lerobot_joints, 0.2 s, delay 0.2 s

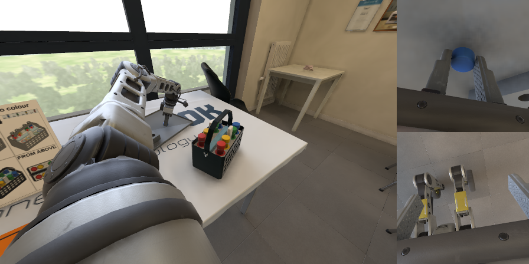R joints 107 49 -70 111 -65 116 -109, 351 -198 1047, 0 0 -100, 0 -100 0, 110. L joints -57 106 16 47 -70 74 -63, 274 726 787, -26 15 -95, -48 -88 -1, 29. Torso joints 301. Base. Head 58 36. Camera 86 74 1190, 43 69 -59, 85 -53 0
{"right_j1.pos": 107.4, "right_j2.pos": 48.8, "right_j3.pos": -69.8, "right_j4.pos": 111.5, "right_j5.pos": -65.0, "right_j6.pos": 115.5, "right_j7.pos": -109.5, "right_grip.pos": 100, "left_j1.pos": -56.7, "left_j2.pos": 105.7, "left_j3.pos": 16.0, "left_j4.pos": 47.4, "left_j5.pos": -70.2, "left_j6.pos": 74.2, "left_j7.pos": -63.4, "left_grip.pos": 26, "t1.pos": 300.7, "forward.pos": 0.0, "left.pos": 0.0, "turn_left.pos": 0.0, "pan.pos": 58.0, "tilt.pos": 35.9}

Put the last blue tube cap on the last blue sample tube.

{"right_j1.pos": 107.4, "right_j2.pos": 48.8, "right_j3.pos": -69.8, "right_j4.pos": 111.5, "right_j5.pos": -65.0, "right_j6.pos": 115.5, "right_j7.pos": -109.5, "right_grip.pos": 100, "left_j1.pos": -48.5, "left_j2.pos": 107.3, "left_j3.pos": 13.8, "left_j4.pos": 46.7, "left_j5.pos": -71.0, "left_j6.pos": 83.2, "left_j7.pos": -55.6, "left_grip.pos": 0, "t1.pos": 300.7, "forward.pos": 0.0, "left.pos": 0.0, "turn_left.pos": 0.0, "pan.pos": 57.9, "tilt.pos": 35.9}
